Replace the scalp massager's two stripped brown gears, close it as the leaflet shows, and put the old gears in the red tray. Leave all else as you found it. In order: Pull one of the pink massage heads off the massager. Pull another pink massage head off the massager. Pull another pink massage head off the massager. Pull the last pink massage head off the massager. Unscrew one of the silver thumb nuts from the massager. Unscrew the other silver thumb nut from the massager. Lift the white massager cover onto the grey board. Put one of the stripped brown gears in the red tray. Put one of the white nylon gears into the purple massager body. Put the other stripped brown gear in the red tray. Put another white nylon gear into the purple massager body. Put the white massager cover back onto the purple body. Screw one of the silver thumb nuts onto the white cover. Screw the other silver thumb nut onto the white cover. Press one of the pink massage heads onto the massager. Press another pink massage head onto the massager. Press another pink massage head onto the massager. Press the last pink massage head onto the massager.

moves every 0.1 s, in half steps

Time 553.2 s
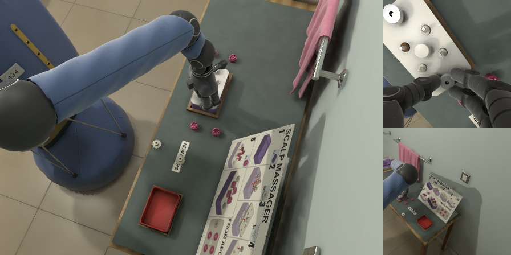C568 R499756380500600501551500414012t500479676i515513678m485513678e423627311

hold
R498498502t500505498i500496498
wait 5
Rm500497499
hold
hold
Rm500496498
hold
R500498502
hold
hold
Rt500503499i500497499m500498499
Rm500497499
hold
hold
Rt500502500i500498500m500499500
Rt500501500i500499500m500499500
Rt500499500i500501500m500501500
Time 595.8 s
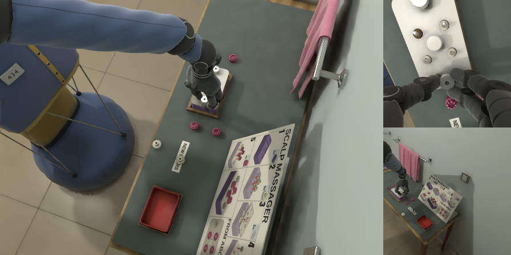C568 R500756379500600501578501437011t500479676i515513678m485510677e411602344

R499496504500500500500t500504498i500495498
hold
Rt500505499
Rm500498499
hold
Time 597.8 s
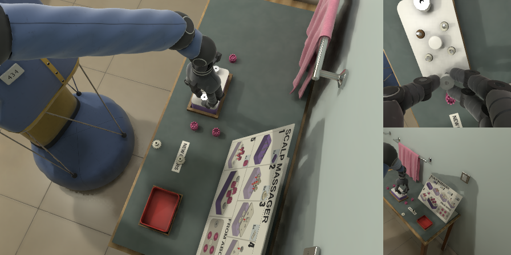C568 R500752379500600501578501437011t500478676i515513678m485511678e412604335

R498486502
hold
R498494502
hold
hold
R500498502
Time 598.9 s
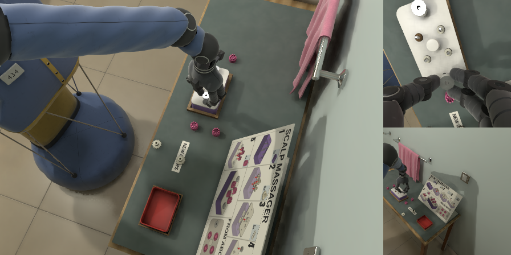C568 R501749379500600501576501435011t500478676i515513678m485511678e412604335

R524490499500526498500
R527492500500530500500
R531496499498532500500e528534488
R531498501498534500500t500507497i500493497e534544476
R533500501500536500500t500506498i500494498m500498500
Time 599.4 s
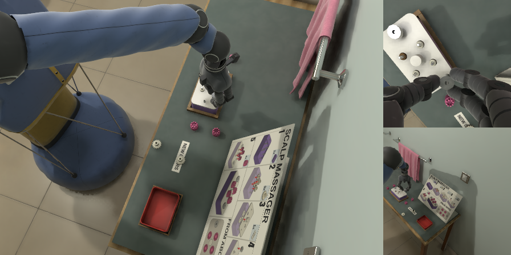C568 R509748379500600501554500416011t500478676i515513678m485511678e417611332

R533500499500536500500t500507497m500497499
R531500499500536498500i500493497m500496499
R533500499498536498500t500507497i500492497
R533502499500536500500
R533504499500534500500
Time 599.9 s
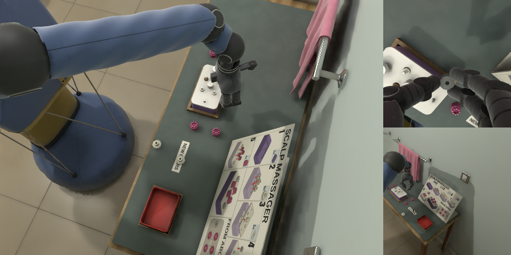C568 R518749378500600501523501403011t500479676i515513678m485511678e423618331

R531506499500534498500
R527510500498536498500
R523518501498536500500
R515526501500536500500
R508530500500536498500
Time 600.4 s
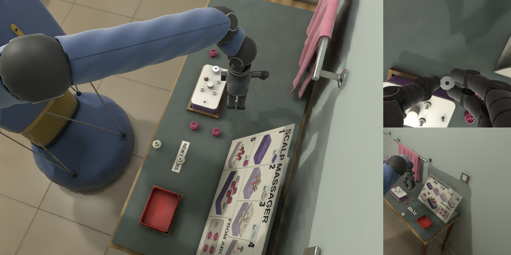C568 R525753378500600500491500400011t500479676i515513678m485511678e429626331

R502530500500534498500
R498530502500530500500
R498530502500522500500
R500530500500512498500t500506498i500493497
R498528500t500505499m500497499
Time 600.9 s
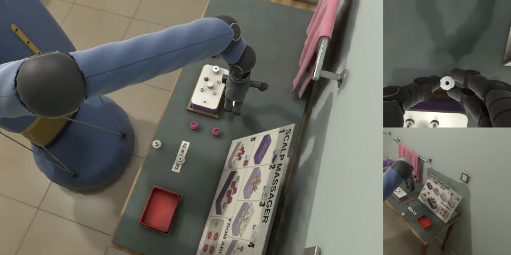C568 R526762378501600500468501405011t500479676i515513678m485511678e432634328

R498524500t500504499i500494498
R498520502
R498516502t500505498m500498499
R498512502
R498506500
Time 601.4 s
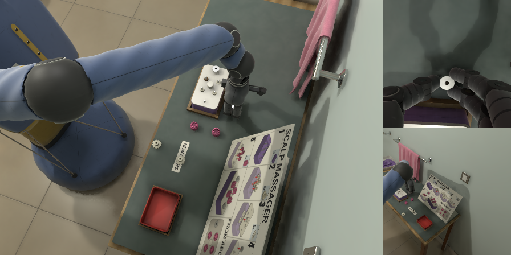C568 R526767378501600500468501405011t500478676i515513678m485511678e434637327

R498504500
R498502500
R498502502
R498500502
R498500502
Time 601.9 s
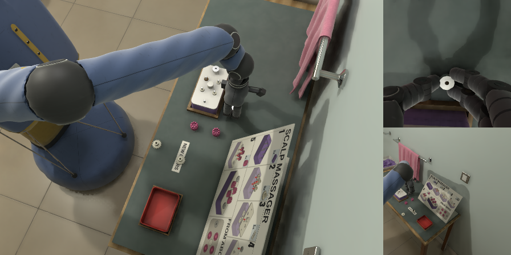C568 R525769378501600500468501405011t500478676i515513678m485511678e434638327

hold
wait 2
Rt500502499i500497499m500499500
Rt500499500i500499500m500499500
Rt500499500i500502500m500502500
Rt500498500i500503500m500503500
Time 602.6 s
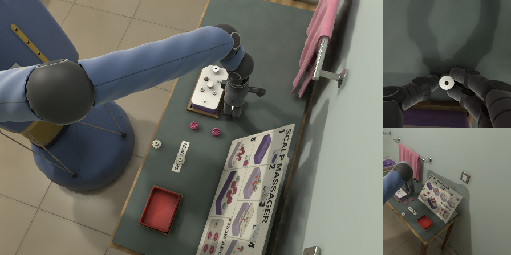C568 R525769378501600500468501405013t500477676i515514678m485511678e434638327

Rt500497500i500504500m500505500
Rt500492500i500512500m500513500
Rt500494500m500513500
Rt500498500i500508500
Rt500502500i500503500
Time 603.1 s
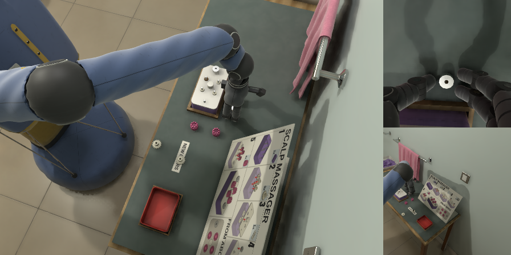C568 R525769378501600500468501405033t500470676i515526678m485525678e434638327

hold
hold
hold
hold
R498494502
R500490502
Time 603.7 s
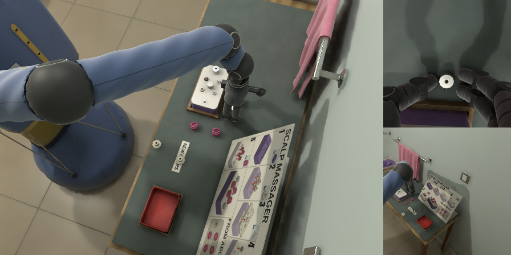C568 R525768378501600500468501405032t500472676i515527678m485527678e434638327

R500488500
R498484500
R498480502
R498476502
R498474502
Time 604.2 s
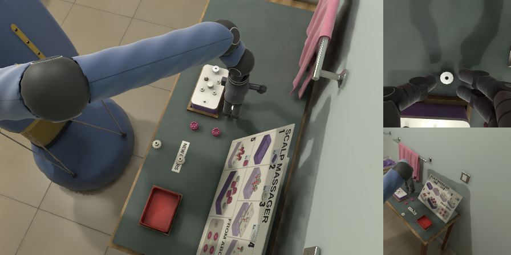C568 R525764378501600500468501405032t500472676i515527678m485527678e433635327

R500470500
R500468500498502502500
R498464502498510502500
R498464502500522500500
R498462502500554500500
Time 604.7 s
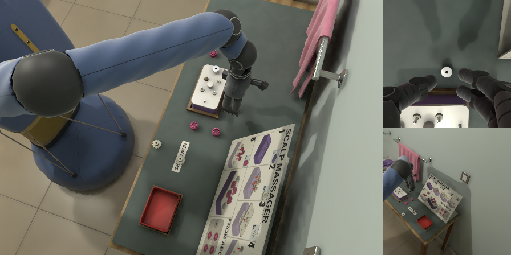C568 R526755378501600500456500410032t500472676i515527678m485527678e431632328

R497462505500584500500
R493466514500600500500
R490470519500604500500e510524490
R487480525498602500500
R484488530498600502500
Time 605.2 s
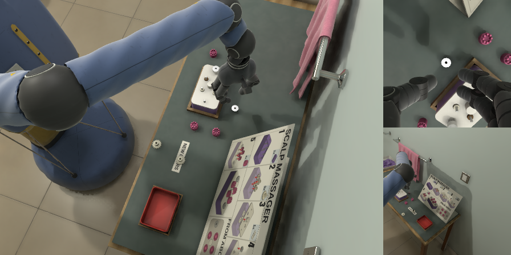C568 R524748382501600500402501479032t500472676i515527678m485527678e432636323

R485494532500598502500
R485496532500598500500
R483500532500598500500
R483498534500598500500e517532502
R485498532500596502500
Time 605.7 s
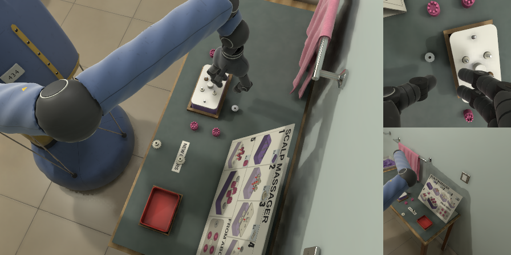C568 R521748389501600500418501557032t500472676i515527678m485527678e436645321

R483498532500594502500
R484500530498592500500
R486498530498588500500
R486498530500584500500e506506511
R486496528500582500500e501492512
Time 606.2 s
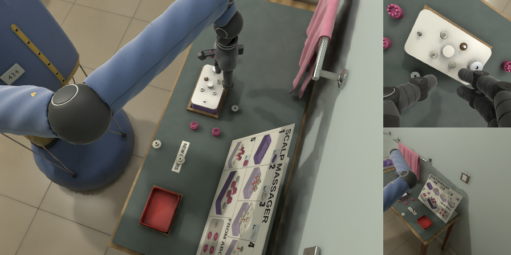C568 R517748396500600499486501599032t500472676i515527678m485527678e439651322

R485494526500582500500
R485496526500582500500e507512505
R486498528502582500500e500496510
R486498530502582500500
R484498528500584500500e504508509
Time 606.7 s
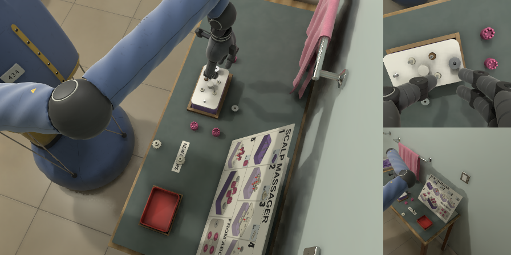C568 R513748404500600500564500577032t500472676i515527678m485527678e439651324

R485498526500584502500e501490514
R487500525500580500500e494470520
R489502523500574500500e489460523
R489508517500564500500e486460521
R494510510502554500500e487466517
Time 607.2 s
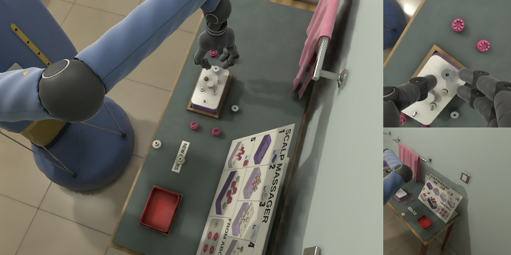C568 R510749409500600500598500520032t500472676i515527678m485527678e438643329

R497512505502532500500e490478512
R497510503502512500500e495488507
R498506500
R498502500
hold
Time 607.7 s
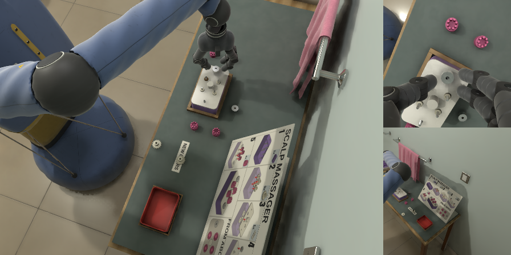C568 R510752409500600501599500510032t500472676i515527678m485527678e436639331

hold
hold
R498504502i500499500m500499500
R500510500t500503499i500496499m500497499
R500514500t500501500i500498500m500499500
R500514500t500504499i500497499m500497499
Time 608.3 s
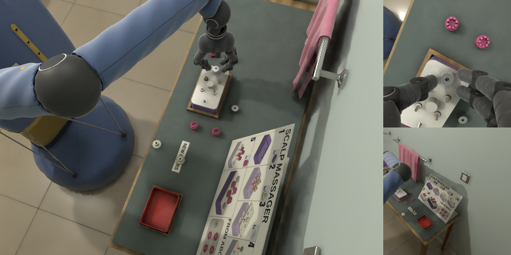C568 R510754409500600501599500510029t500474676i515524678m485525678e437640331

R498514502t500500501i500500501m500499500
R498510500t500501500i500498500m500498500
R498506500t500499501i500501501m500500501
R498502500i500501500
hold
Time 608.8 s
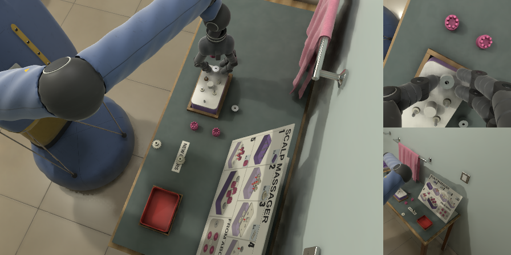C568 R510757409500600501599500510028t500474676i515524678m485524678e438642330

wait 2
Rt500505500i500495500m500494500
hold
Rt500505500i500495500m500494500
Rt500502500i500494500m500494500
Rt500500499i500495500m500494500
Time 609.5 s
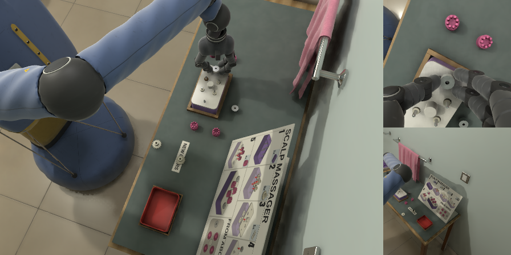C568 R510757409500600501599500510018t500478677i515520678m485518679e438642330

Rt500499500i500494500m500494500
Ri500494500m500494500
Ri500494500m500499499
R498498502500496500500t500503499i500498499m500497498
R498498500500486500500t500507497i500496497m500494497e500492508
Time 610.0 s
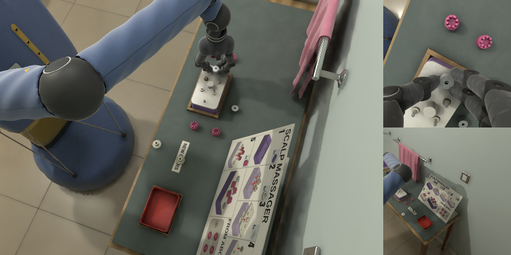C568 R510757409500600501599500511014t500477677i515513679m485513679e438642331

R498498500500472500500t500510497i500495497m500492497
R498498502500458500500
R498498500500438500500i500494498
R498498500500416500500t500508497e487468523
R498498502500402500500t500509497
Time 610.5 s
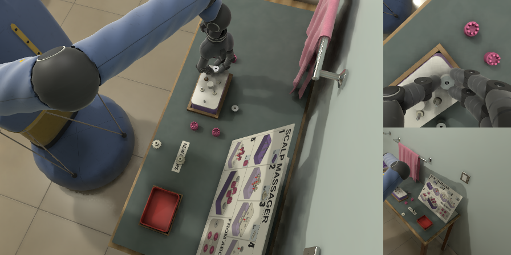C568 R510757409499600501588501548011t500479676i515513678m485512678e435636334

R498496502500396498500t500510496i500492497m500492497
R500498500500394498500t500511496m500491497e483462532
R500498500500394500500
R498496500500396500500i500492497e482462539
R498498500500396500500
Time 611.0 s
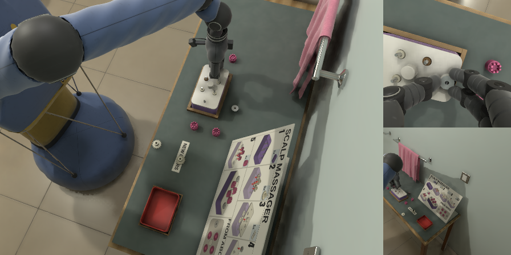C568 R510757410499600500502500600010t500479676i515512678m485512678e430625344

R498498502500394500500e481466543
R500498500500394500500
R498498500500400500500e488480529
R498498500502408500500e495490515
R498498500502414500500e500502502
